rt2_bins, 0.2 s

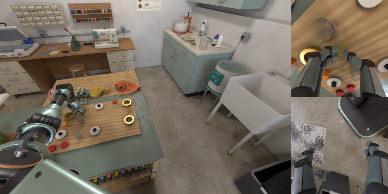R 52 -300 639, -18 -4 -98, 61 78 -15, 126, tips 0 -75 146, 12 74 147, -12 74 147. L 445 677 910, 0 0 -100, -2 -100 0, 7, tips 0 16 144, 12 -9 146, -12 -8 146. Base. Camera 129 32 1588, 67 26 -69, 37 -93 0

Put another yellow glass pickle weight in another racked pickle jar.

0 128 128 128 128 128 128 0 128 128 128 128 128 128 128 128 128 124 129 160 129 127 117 255 128 128 128 128 128 128 128 128 128 128 128 128
